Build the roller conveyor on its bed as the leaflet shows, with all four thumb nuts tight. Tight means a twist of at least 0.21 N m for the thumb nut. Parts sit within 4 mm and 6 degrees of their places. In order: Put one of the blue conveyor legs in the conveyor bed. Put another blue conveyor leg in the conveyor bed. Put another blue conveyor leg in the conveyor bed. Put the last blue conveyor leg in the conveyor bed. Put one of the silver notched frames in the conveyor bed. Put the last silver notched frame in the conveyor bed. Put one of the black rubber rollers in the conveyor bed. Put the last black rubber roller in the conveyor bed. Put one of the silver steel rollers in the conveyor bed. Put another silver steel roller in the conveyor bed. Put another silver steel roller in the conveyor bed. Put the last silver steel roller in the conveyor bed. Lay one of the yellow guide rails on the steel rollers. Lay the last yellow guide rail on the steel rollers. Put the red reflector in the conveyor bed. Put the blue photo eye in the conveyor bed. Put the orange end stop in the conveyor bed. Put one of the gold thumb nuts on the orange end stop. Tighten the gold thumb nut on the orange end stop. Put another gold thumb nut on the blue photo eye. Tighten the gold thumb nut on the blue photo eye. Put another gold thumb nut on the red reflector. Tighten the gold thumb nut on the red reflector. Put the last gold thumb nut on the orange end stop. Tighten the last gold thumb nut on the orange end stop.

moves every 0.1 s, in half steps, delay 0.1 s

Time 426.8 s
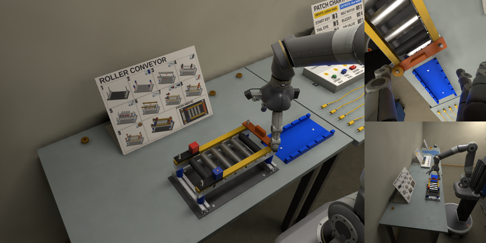C543 R570672434499600503502497600152t500405674i530625657m500591678r470625657e597559348

R478500518t500503502
R489500524t500503502
R496500528
R502500527t500504502
R509502525
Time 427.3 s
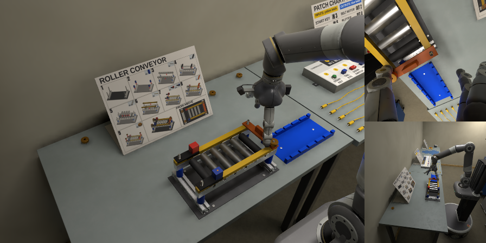C543 R566672440499600502502498600152t500405675i530625657m500591678r470625657e594560354

R517500524t500505502
R522500520
R527500514
R537500508
R540502498
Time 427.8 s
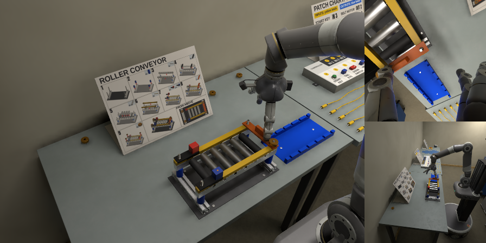C543 R571672445499600502504498600152t500412678i530625657m500591678r470625657e594560356

R531502489t500497499
R522500484t500495498
R519500479t500493497
R515500471t500491496
R507500468t500490495
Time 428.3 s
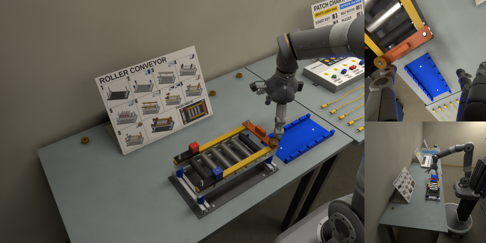C543 R578672442499600503502497600152t500414679i530625657m500591678r470625657e597559352

R497500468t500488495
R491500470t500488495
R482498471
R476498476t500495497
R476500479t500501500
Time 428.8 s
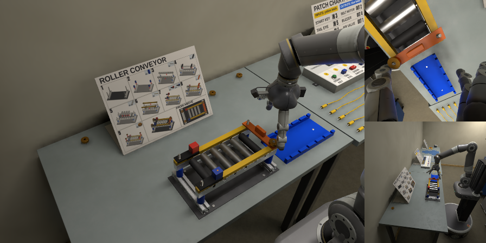C543 R575672434499600503501497600152t500402674i530625657m500591678r470625657e598558346

R478502480t500504502
R485500486t500505502
Rt500504502
hold
R500500500
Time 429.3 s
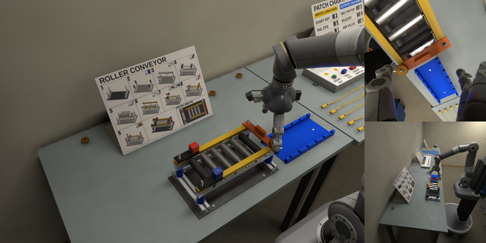C543 R572672431499600503502497600152t500407676i530625657m500591678r470625657e598558344

R500500497
R501502483
R502502468t500504500m500495500
R500502467t500512500m500487500
R500502474t500512500m500488500
R500504477t500510500m500489500
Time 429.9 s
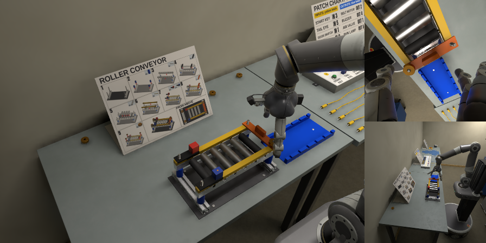C543 R572672425499600503502497600143t500415677i530625657m500581678r470625657e600558339

R500504477t500508500m500488500
R500502477t500507500m500488500
R501502476t500506499m500489500
R500502477t500507499m500488500
R502502478t500507499m500488500
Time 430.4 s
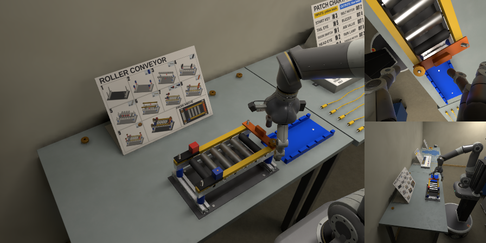C543 R572673419499600503502497600114t500427676i530625657m500564678r470625657e603558334

R500500487t500508500m500488500
Rt500509500m500488500
Rt500509500m500488500
Rt500510500m500488500
Rt500510500m500488500
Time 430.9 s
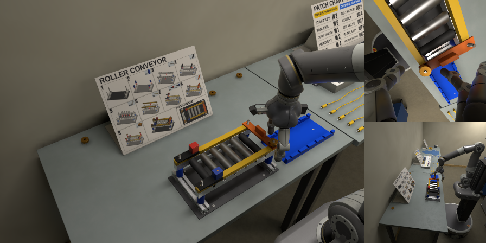C543 R572673417499600503502497600084t500438676i530625657m500545678r470625657e603558332

Rt500510500m500488500
Rt500510500m500494500
Rt500511500m500495500
Rt500512500m500496500
Rt500512500
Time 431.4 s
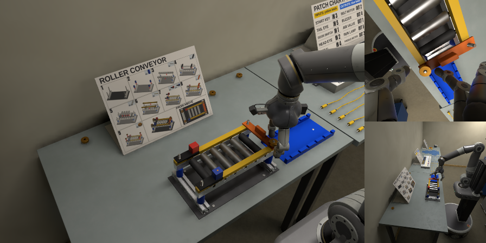C543 R572673417499600503502497600057t500453676i530625657m500533678r470625657e603558332

Rt500512500m500500499
Rt500500499m500497499
Rt500502499i500498502m500490498r500496503
Rt500505498i500494505m500483496r500493506
Rt500510497i500491508m500479493r500492506
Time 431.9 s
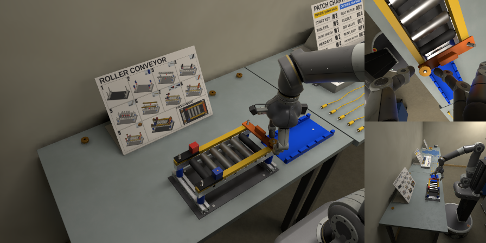C543 R572673417499600503502497600045t500462675i530624658m500530678r470622659e603558332

Ri500492507r500492506
Rt500500501i500498502m500508502r500500501
R498498496t500499502i500507494m500510503r500508494
R497496495i500509492m500511503r500509493
R497496498i500505496m500505501
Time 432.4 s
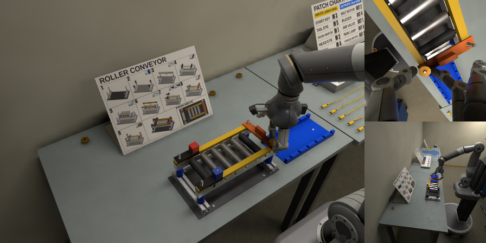C543 R572673416499600503502497600038t500468675i530620661m500528678r470621660e603558332

Ri500504496m500501500
Ri500503497m500499500
Rt500503501m500496500
Rt500507501m500493500
Rt500507499i500498502m500488497r500498501
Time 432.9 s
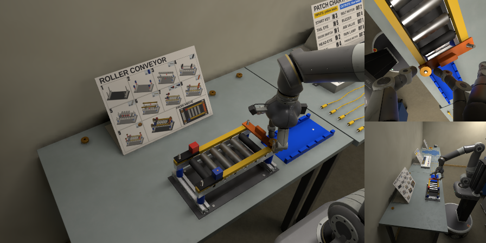C543 R572673416499600503502497600037t500469676i530625657m500529678r470625657e603558332

Rt500503500i500501500m500497500r500499500
Rt500502499m500497499r500501499
Rt500513496i500498502m500481493r500497502
Rt500523491i500493506m500465484r500494505
Rt500528487i500490508m500457477r500492506
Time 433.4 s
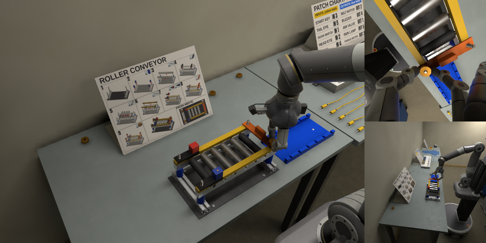C543 R572673416499600503502497600025t500476675i530623658m500523677r470622659e603558332

R500500500500504500500t500526488i500491507m500459478r500492506
R500500500500528500500i500492506m500459479r500492506
R502498501500552500500t500525489i500492505m500460480r500492505
R502498501500562500500t500522491i500492505m500464483r500492505
R502500501500564500500t500525490i500492505m500461481r500492505
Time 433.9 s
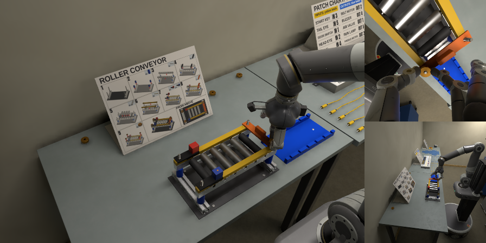C543 R572673417500600503528497596023t500477674i530609669m500523677r470610668e602558333

R501500498500562500500i500492505r500493504
R501498498500562500500t500524490i500493504r500493504
R501498498500564500500r500493504
R501498498500564500500m500462482r500494503
R501498498500562500500t500523490i500498501m500463482r500494503
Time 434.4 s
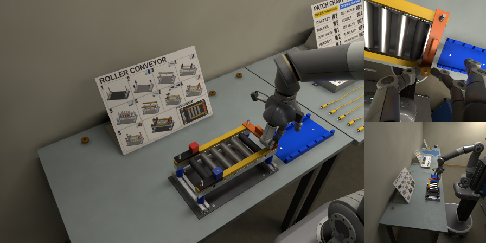C543 R572673417501600503578497562023t500477675i530600674m500523677r470599674e601558334

R501498498500562500500
R501498498500564500500
R501498498500564500500
R501498498500562500500
R501498498500562500500
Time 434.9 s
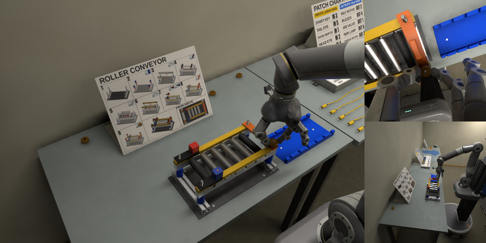C543 R573673418503600502600497506023t500477675i530598675m500523677r470595676e601558335

R501498498500564500500
R501498498500558500500
R500498497500536500500
Rt500522491i500498500m500464483
hold
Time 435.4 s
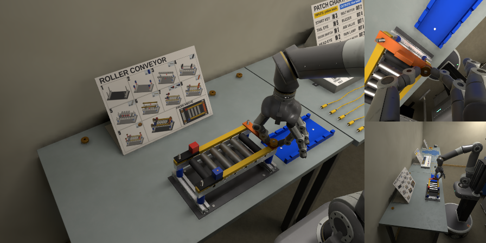C543 R573673417503600500592497461023t500477675i530598675m500523677r470594676e600558336

Ri500498501
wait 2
Rt500511496i500499500m500481493
Rt500501500i500500499m500499500
Rt500499500i500501499m500501500
Rt500498500m500502500
Rt500497500m500503500
